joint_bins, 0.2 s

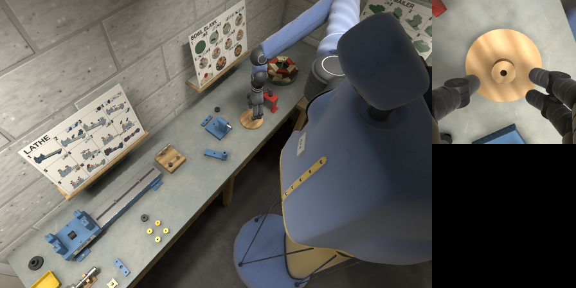R joints 87 109 -126 132 -59 -24 -4, 240 -595 936, 0 0 -100, -34 94 0, 59, tips 0 -41 177, 15 40 178, -15 40 178. Torso joints 917. Base. Camera 370 380 2106, 4 -53 -84, -100 -8 0

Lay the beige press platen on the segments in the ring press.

116 121 126 123 144 126 125 100 128 128 128 128 128 128 128 128 128 129 128 128 128
